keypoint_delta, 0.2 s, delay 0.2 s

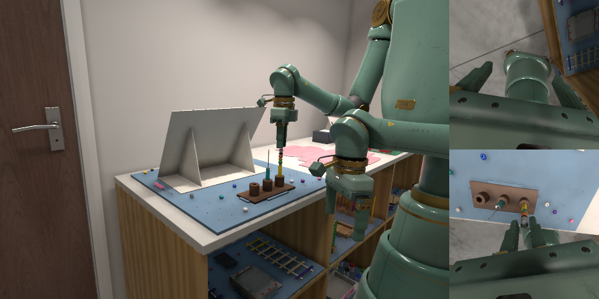R 188 177 847, 0 100 0, 49 0 87, 20. L 272 294 546, 0 100 0, -10 0 100, 110. Base. Camera 1142, 0 23 97, 100 0 0

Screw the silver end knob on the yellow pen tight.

R500500500504499506497499494 L500500500 B500500500
